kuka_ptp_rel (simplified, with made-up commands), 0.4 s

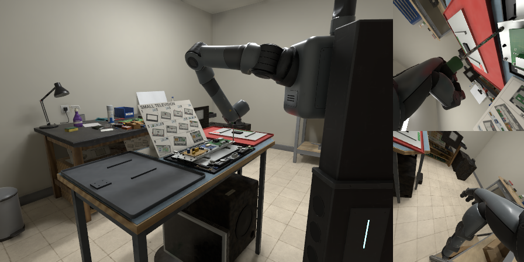R joints 81 120 -105 114 109 -29 -12, 469 -514 183, 0 0 -100, 98 21 0, 96, tips 17 -26 116, 31 121 114, 6 122 115, -20 122 111. L joints 85 77 -130 118 -26 -64 49, 593 298 176, 72 67 -17, -65 74 19, 0, tips 23 -35 94, 25 -43 67, 6 -39 66, -13 -37 59. Torso joints 730. Base. Camera -684 453 370, 98 2 -22, 1 -100 -1

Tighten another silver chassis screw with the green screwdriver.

R: PTP_REL {A1 0.21, A2 0.36, A3 0.30, A4 0.20, A5 0.01, A6 -0.51, A7 0.07}
L: PTP_REL {A1 -0.68, A2 1.74, A3 1.19, A4 -0.11, A5 -2.81, A6 3.24, A7 -0.16}
SET_torso({t1 -3.1})
